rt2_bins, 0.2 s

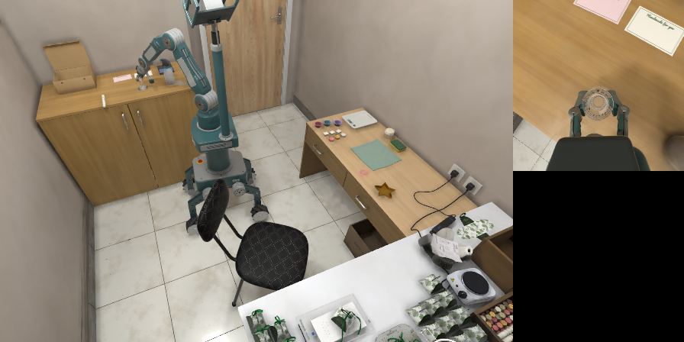R 433 -443 253, 42 -46 -78, -73 -68 1, 30. Base. Camera 79 1561 1249, -16 -68 -72, -97 23 -1

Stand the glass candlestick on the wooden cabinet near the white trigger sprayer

0 128 128 128 128 128 128 255 128 128 128
